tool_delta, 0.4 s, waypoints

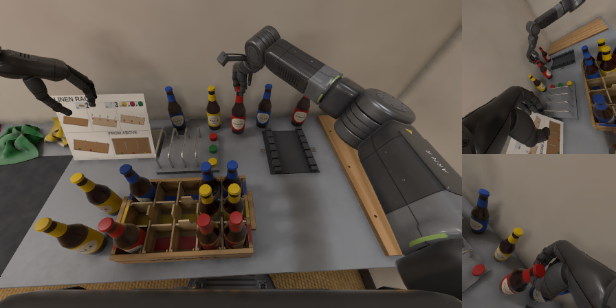R 33 388 598, -1 100 3, -30 -3 95, 19, tips 14 30 124, 22 64 126, 4 65 126, -13 59 121, -28 61 109. L -378 282 368, 7 100 5, -82 9 -57, 40, tips 15 -19 125, 21 -74 125, 4 -74 126, -13 -75 122, -28 -76 110. Base. Head 0 52. Camera 1426, 0 79 61, 100 0 0

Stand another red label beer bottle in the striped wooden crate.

R506497430500500500485t502516495i499489497m500494498r500499500l500499500 L500500500500500500501t500500500m500500500r500500500l500501500 B500500500 E499500
